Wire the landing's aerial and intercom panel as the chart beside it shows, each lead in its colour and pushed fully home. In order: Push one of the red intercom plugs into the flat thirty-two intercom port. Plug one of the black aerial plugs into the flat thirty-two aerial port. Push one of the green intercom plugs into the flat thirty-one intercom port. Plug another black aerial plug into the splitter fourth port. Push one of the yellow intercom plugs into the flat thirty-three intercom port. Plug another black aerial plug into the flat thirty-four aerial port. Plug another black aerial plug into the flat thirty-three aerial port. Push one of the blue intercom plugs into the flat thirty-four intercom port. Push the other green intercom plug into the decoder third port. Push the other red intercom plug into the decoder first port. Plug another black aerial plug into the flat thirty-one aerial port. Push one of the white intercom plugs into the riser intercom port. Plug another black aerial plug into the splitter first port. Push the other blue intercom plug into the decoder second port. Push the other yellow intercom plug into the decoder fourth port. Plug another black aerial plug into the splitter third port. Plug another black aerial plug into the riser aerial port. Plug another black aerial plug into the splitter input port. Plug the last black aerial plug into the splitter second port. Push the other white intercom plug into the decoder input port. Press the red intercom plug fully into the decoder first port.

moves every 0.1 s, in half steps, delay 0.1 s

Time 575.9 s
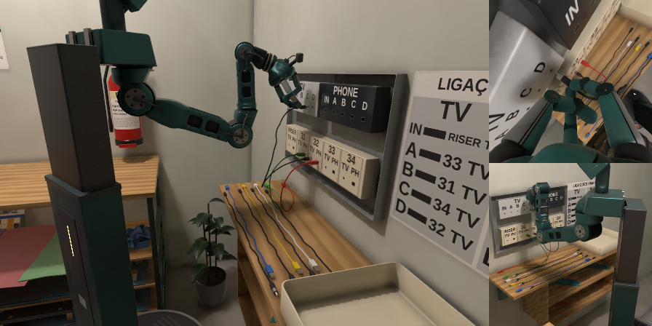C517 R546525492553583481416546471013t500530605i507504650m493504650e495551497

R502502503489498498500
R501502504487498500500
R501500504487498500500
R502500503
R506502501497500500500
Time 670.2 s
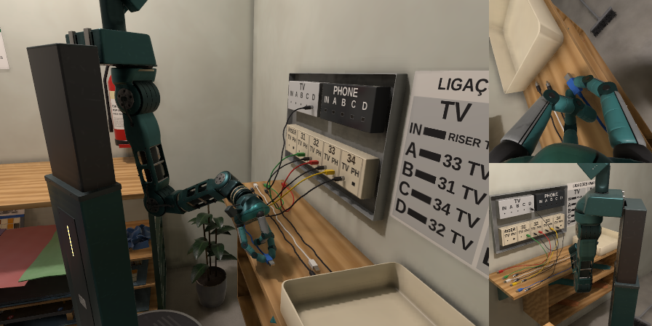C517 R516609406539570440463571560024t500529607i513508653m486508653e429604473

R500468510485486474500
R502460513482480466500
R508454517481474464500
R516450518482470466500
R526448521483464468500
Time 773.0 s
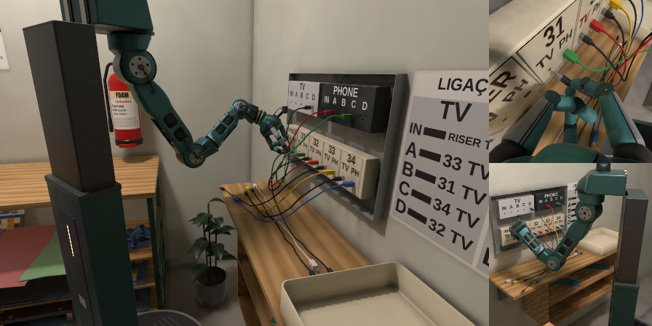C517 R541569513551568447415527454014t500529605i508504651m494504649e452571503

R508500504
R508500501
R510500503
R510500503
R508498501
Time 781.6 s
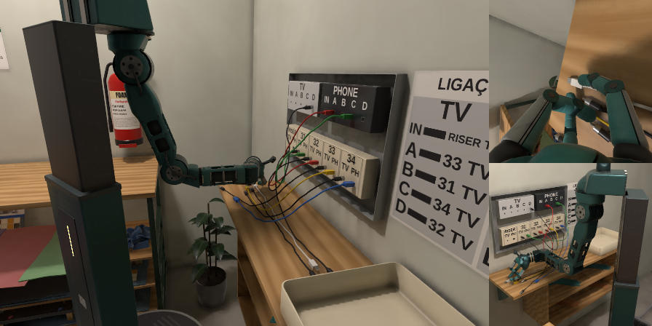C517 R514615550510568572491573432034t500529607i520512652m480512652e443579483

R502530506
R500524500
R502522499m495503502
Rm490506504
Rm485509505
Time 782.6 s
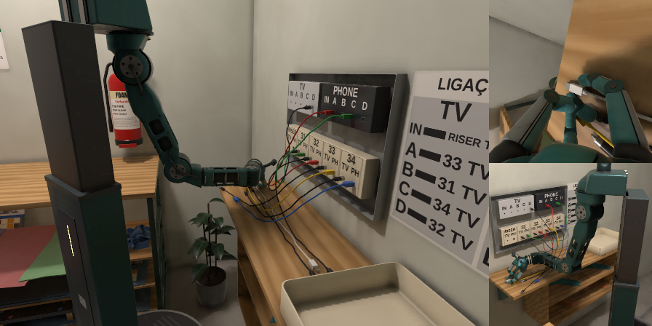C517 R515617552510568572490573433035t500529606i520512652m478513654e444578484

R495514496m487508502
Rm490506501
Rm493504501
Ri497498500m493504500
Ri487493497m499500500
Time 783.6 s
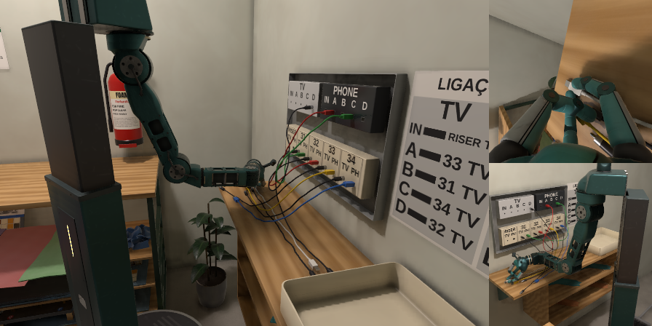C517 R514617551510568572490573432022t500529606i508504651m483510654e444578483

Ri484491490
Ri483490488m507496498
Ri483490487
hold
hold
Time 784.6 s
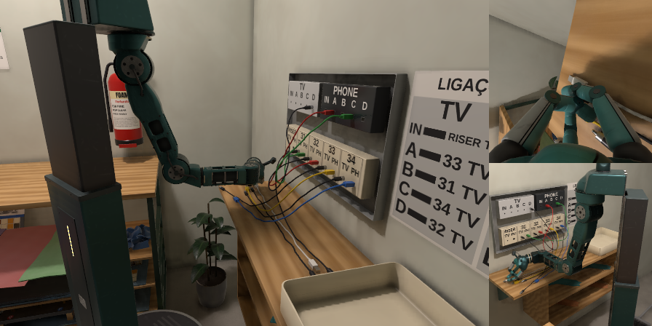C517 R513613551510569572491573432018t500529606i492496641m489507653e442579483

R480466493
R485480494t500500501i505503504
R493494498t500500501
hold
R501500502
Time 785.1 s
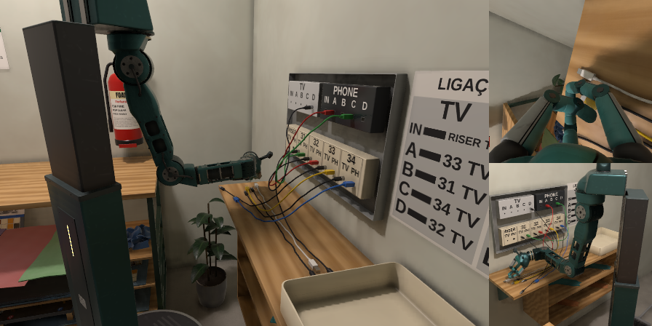C517 R510609550510568572491573432012t500529606i501500647m488507653e438580482

Ri510506505m493504499
Rt500500498i513507504
Ri513507504
Ri511506502
Rm499501501
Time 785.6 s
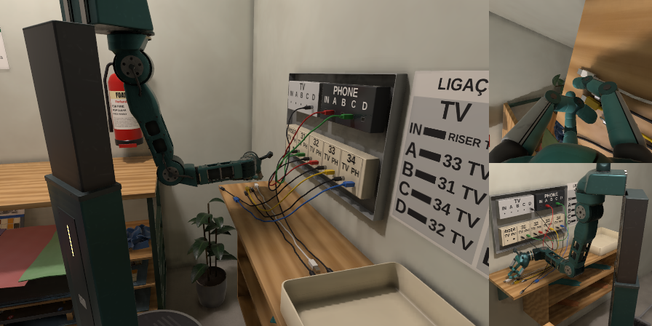C517 R510609550510568572491573432028t500529604i514508652m482510652e438580482

Rt500500501
hold
Rt500500502
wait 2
R513502490500490500500
R524504479499482498500
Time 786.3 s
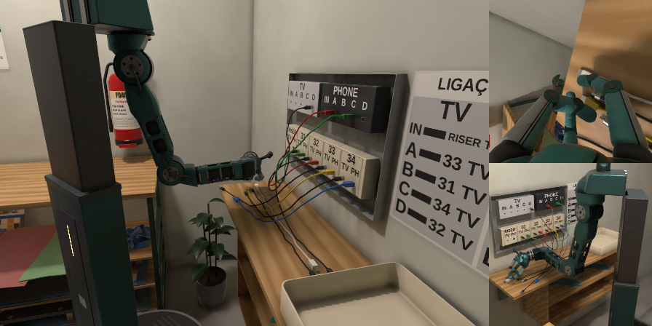C517 R511609549508568572493573432031t500529606i518511652m481511653e440579482

R529514476496480501500
R523524480494484502500
R513518490496490501500
hold
R499500498
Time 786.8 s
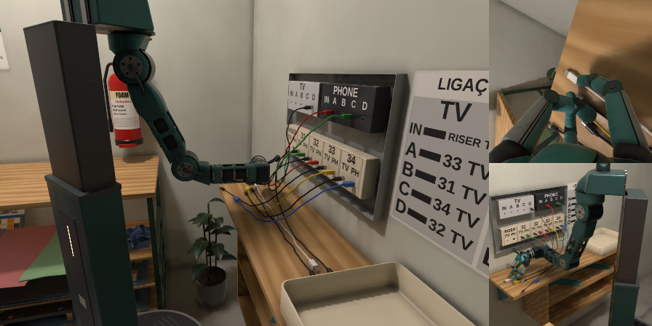C517 R516613545500570571501571430031t500529607i518511652m481511653e451576482

hold
R501500502
R502502516498500501500
R502504529
R500514530
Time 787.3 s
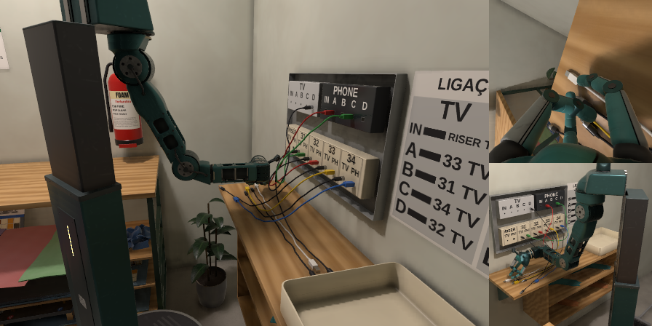C517 R516613548499571570500570429031t500529606i518511652m481511653e452575484

R500524523
R500528513
R498528504
R498518501
hold
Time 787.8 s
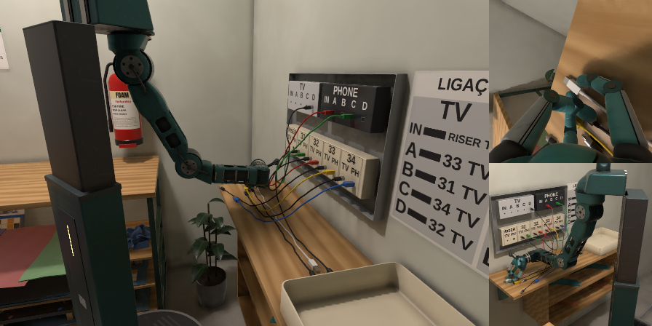C517 R516618551500571571500571429030t500529606i518510652m483510652e453574485

Ri502501501m497502500
R500506500i503502502m495503501
Ri492495501m507496501
Ri489494499m512493498
hold
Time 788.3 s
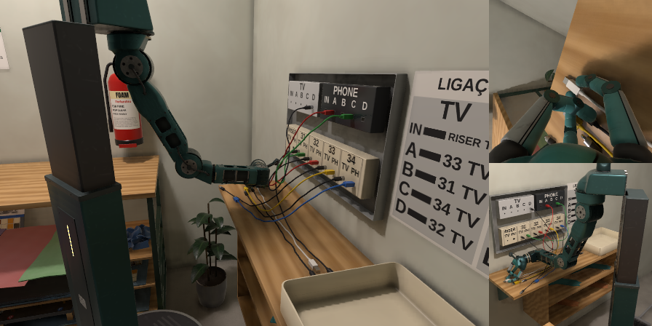C517 R516619551500571571500571429024t500529606i514508653m486508653e453574485

Ri494498498m507497498
Ri494499498m507497497
Ri495499498m506497497
R498506501i495499498m506497497
Ri495499498m506497497
Ri495499499m506497498
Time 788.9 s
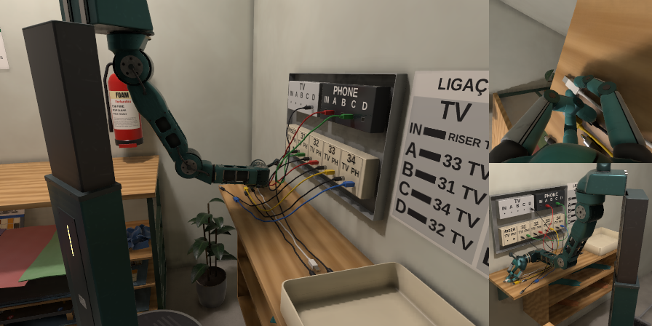C517 R516619551500571571501571429024t500529606i513508653m486508653e453574485

Ri495500499m506497498
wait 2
R498496501
R497484500
R494470499
R490462497
R481464494i495497498
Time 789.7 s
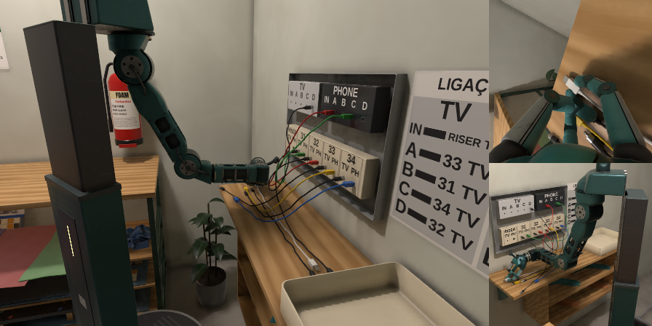C517 R515614551500571570500570429024t500529607i514508654m486508653e451576484

R475468494
R482482496m505497498
R494492499
hold
hold
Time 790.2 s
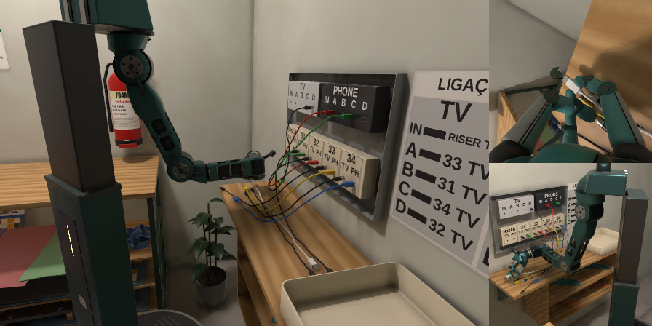C517 R511609550500571570500570429024t500529606i514508654m486508654e447577484

hold
R498494487501504502500
R495486474501512502500
R494482469500518500500
R494480472499522498500
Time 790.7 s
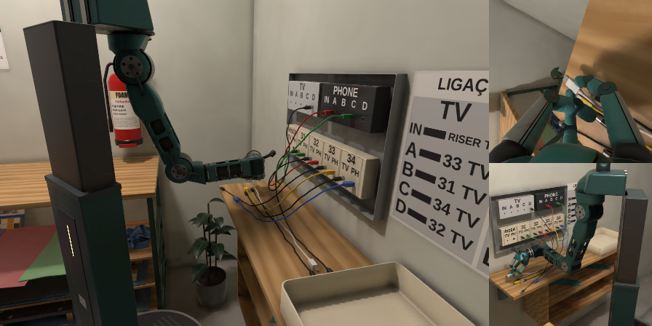C517 R511607547503571571496571429024t500529606i514508654m486508654e442579482

R495480476499524498500
R496484481499520498500
R499490488499512498500
hold
R500500500
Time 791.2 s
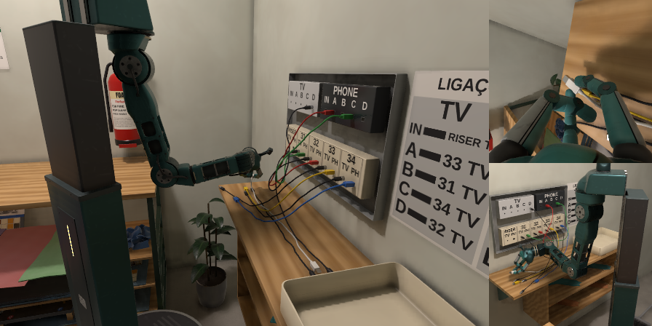C517 R510603542515571568486570430024t500529606i514508654m486508654e434581480

hold
hold
hold
hold
hold
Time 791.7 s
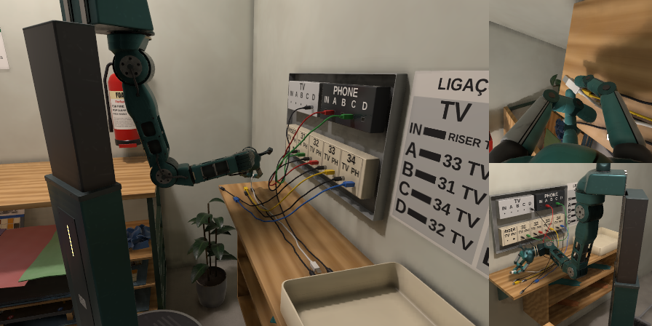C517 R510603542515571568486570430024t500529607i514508654m486508654e434581480

hold
R500502500
hold
Re500486500
Re497474500
R500502500e497466500
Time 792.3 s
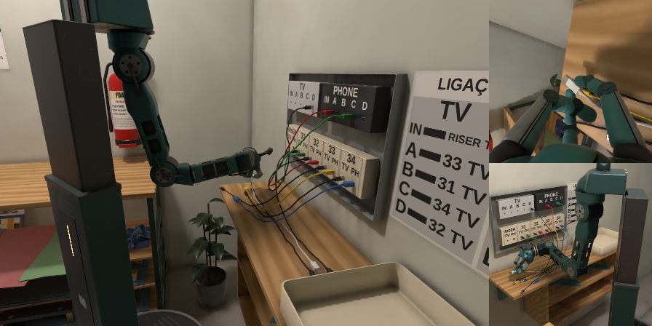C517 R510603542515571568486570430024t500529606i514508654m486508654e434578480

Re500464500
Re500460500
R500500500e503460500
Re503460500
Re503464500
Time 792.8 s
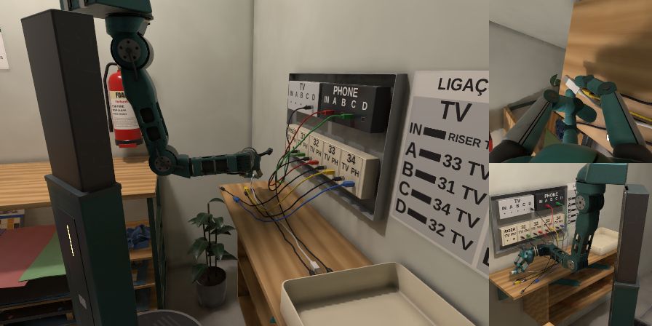C517 R510604542515571569486570430024t500529606i514508654m486508654e434568480

R500498500e504468502
R499498498498500501500e503476500
Re503482500
R500500500
hold
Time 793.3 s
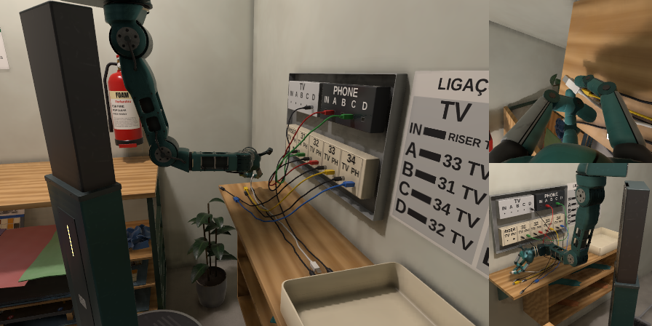C517 R510604542515572568485570430024t500529606i514508654m486508654e435562480

hold
hold
hold
hold
R502492496506510495500
R507484492510520490500
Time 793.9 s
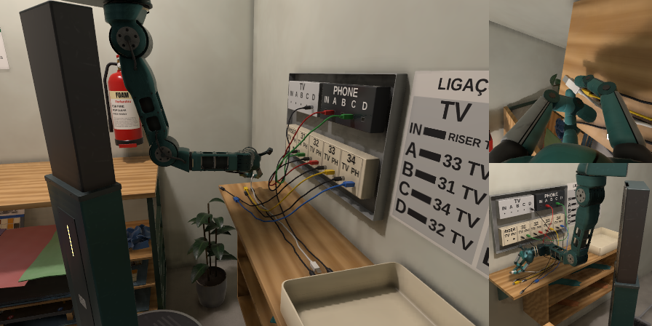C517 R510603541517571569484571431024t500529607i514508654m486508654e433563480

R510476487512532486500
R514468482514538482500
R516460478516544481500
R518454474514548482500
R518450471512550483500
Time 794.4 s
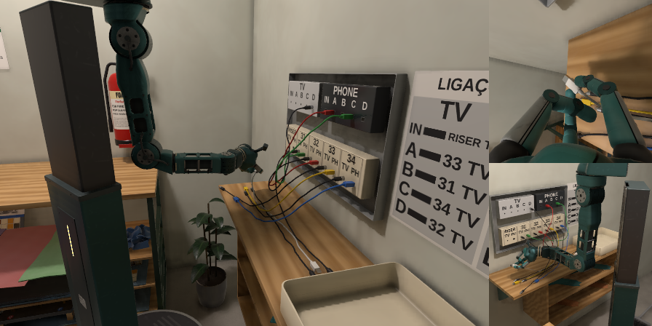C517 R515593536551557564474581448024t500529606i514508654m486508654e417564478

R520444467509552486500
R522440466508552491500
R525438466506552495500
R530444470504548502500
R535444474502546506500
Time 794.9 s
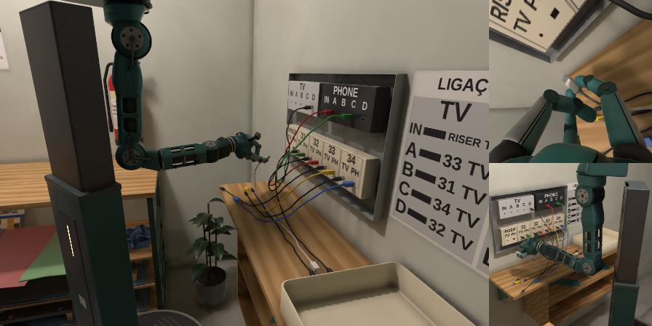C517 R522578527578550538460586468024t500529606i514508654m487508654e409563474

R543446478501544512500
R548454487500538520500
R549468498498530527500
R552474503496526528500
R549484506496520528500
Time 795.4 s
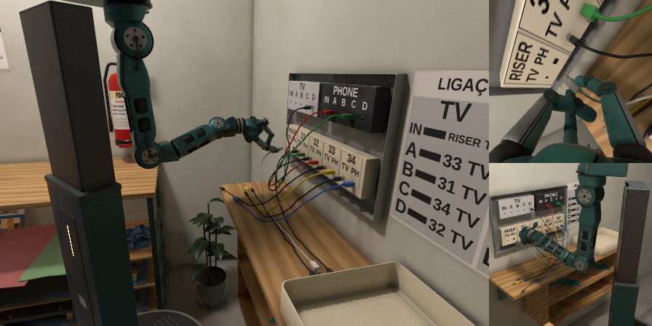C517 R534568524576564512438577484024t500529606i514508654m487508654e425564482

R540490503497512522500
R523496500498506514500
hold
R499498498
hold
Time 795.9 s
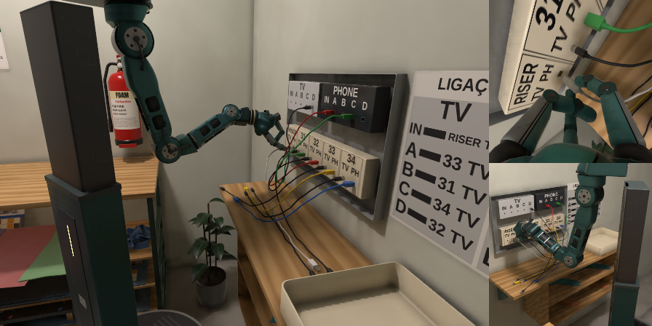C517 R540567524569572507429569487024t500529607i514508654m487508654e434562487

hold
hold
hold
R502500499
R502500499
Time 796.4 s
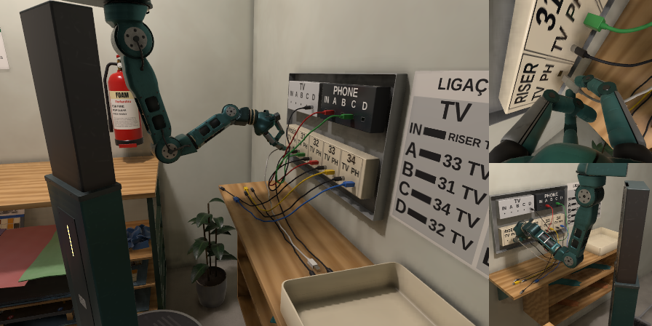C517 R540567524569572507429569487024t500529606i514508654m487508654e434562487

hold
hold
hold
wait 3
R505500504498502507500
R509502506495502514500
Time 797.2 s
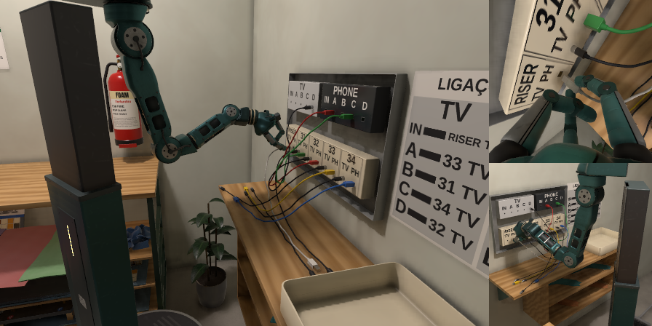C517 R540567524567574506428568487024t500529606i514508654m487508654e435562488

R509500506496500511500
hold
hold
hold
hold
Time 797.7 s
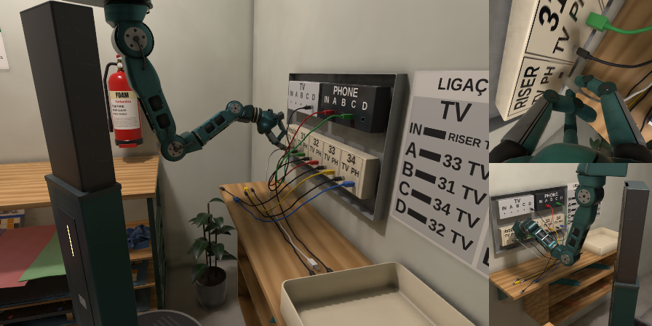C517 R541567525564577505424564485024t500529606i514508654m487508654e438561489

hold
hold
hold
hold
R500500500
R502500503
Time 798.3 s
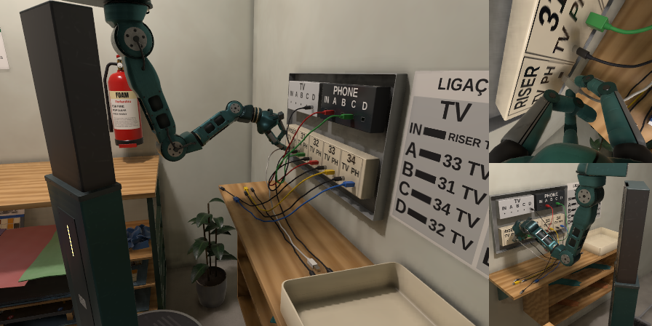C517 R541567525564577505424564485024t500529606i514508654m487508654e438561489

R505500504
R507500502
R508500501
R510500503
R508500504
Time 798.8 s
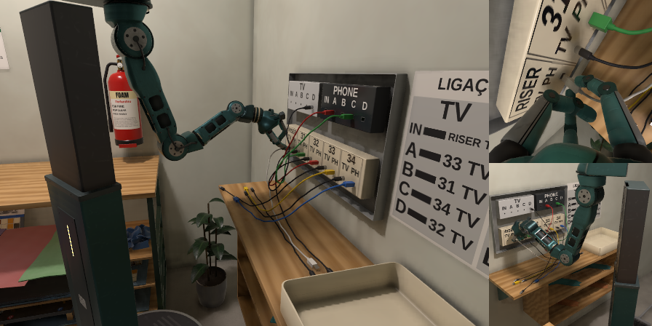C517 R543567525564577505424564485024t500529607i514508654m487508654e440560490

R507498502
R506498501
hold
hold
hold
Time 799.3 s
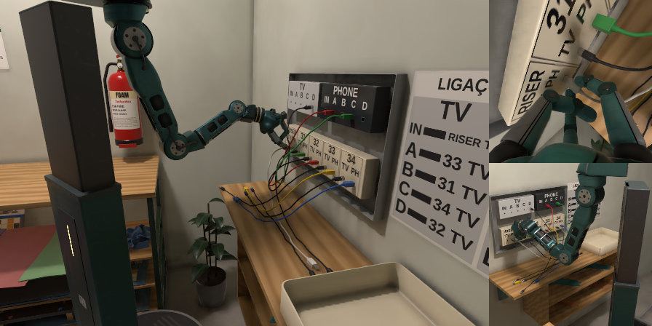C517 R544567525564577505424564485024t500529606i514508654m487508654e441560490

hold
R507500502
R511500504
R511500504
R510502503
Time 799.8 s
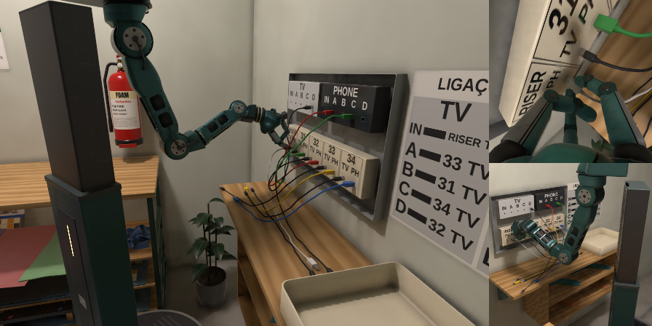C517 R545567526564577505424564485024t500529606i514508654m487508654e442560491

hold
R504500502
hold
hold
Ri505503500m494504500
Ri507504500m490506500
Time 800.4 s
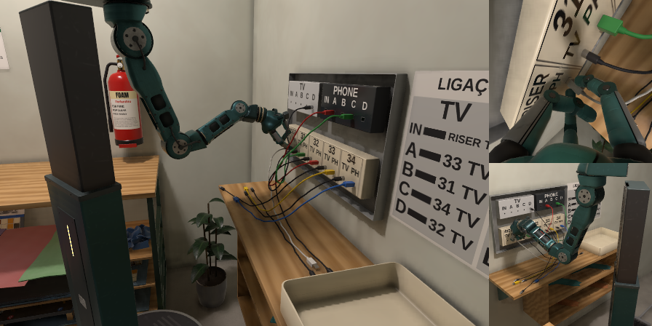C517 R546567526564577505424564485024t500529606i515508654m487508653e442559491

Ri510506500m491505499
Ri505503500m495503500
Ri500500499m501500500
Rm503498500
hold
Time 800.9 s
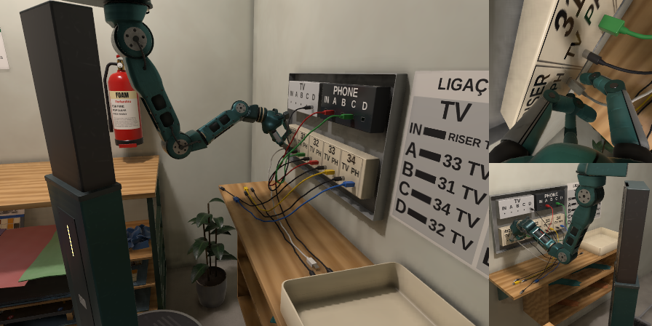C517 R546567526564577505424564485036t500529607i522513654m479512653e442559491

Ri499499499
hold
hold
hold
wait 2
R488502497
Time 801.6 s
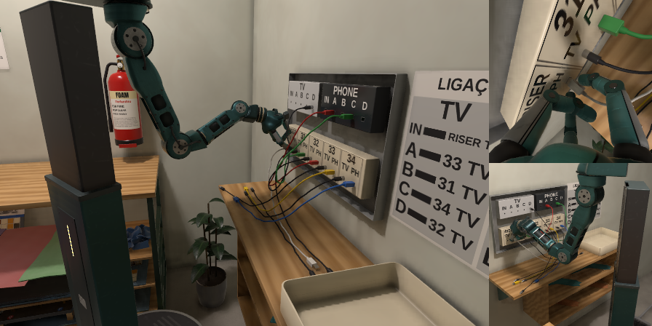C517 R546567526564577505424564485033t500529607i520512653m481511653e442559491

R477506492
R474514492
R480516493
R488512494
hold
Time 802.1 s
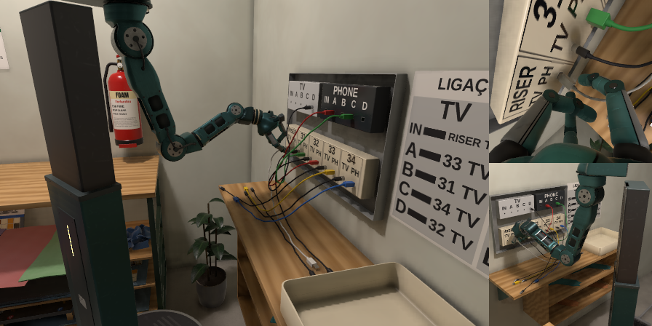C517 R541570525564577505425564485033t500529606i520512653m481511653e437561489

R500502500
hold
Ri491495500m508495500
Ri482489490m518489490
Ri482489490m518489490
